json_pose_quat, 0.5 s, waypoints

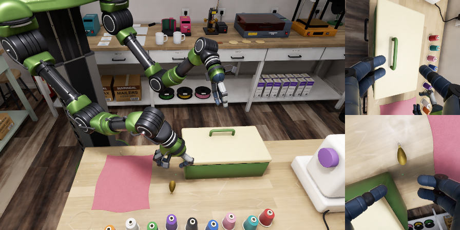R 734 -70 123, -3 6 -100, -86 -50 0, 44, tips 0 -31 130, 12 30 131, -12 30 131. L 751 207 277, 48 -12 -87, 63 -64 44, 55, tips 0 37 145, 12 -36 146, -12 -36 146. Camera 1045 -420 775, -51 57 -65, 74 67 0
{"right": {"position": [0.734, -0.070, 0.123], "rotation": [0.017, -0.867, 0.498, 0.029], "gripper": 0.044, "thumb": [0.000, -0.031, 0.130], "index": [0.012, 0.030, 0.131], "middle": [-0.012, 0.030, 0.131]}, "left": {"position": [0.751, 0.207, 0.277], "rotation": [0.159, 0.882, 0.394, 0.203], "gripper": 0.055, "thumb": [0.000, 0.037, 0.145], "index": [0.012, -0.036, 0.146], "middle": [-0.012, -0.036, 0.146]}}

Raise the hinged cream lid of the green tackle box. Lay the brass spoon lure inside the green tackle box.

{"right": {"position": [0.735, -0.072, 0.047], "thumb": [0.000, -0.032, 0.130]}, "left": {"position": [0.754, 0.206, 0.202], "gripper": 0.056}}
